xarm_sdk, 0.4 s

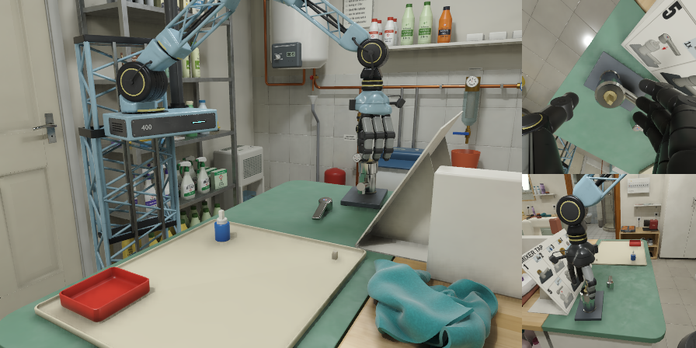R 741 375 1006, 0 0 -100, 80 -61 0, 92, tips 0 -61 176, 30 54 178, 0 54 178, -30 54 178. Camera 1378 -645 1216, -72 65 -23, 68 74 -2
arm.set_servo_cartesian([740.8, 375.0, 1006.1, -179.9, 0.0, 52.8])
arm.set_gripper_position(513)
arm.move_thumb(0.0, -61.1, 176.3)
arm.move_index(30.3, 54.3, 178.0)
arm.move_middle(0.0, 54.1, 178.0)
arm.move_ring(-30.3, 53.7, 177.8)

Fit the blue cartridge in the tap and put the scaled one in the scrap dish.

arm.set_servo_cartesian([740.2, 373.9, 1003.8, -180.0, -0.2, 53.0])
arm.set_gripper_position(471)
arm.move_thumb(0.0, -55.8, 176.3)
arm.move_index(30.3, 50.9, 178.2)
arm.move_middle(0.0, 50.7, 178.2)
arm.move_ring(-30.3, 51.4, 178.1)
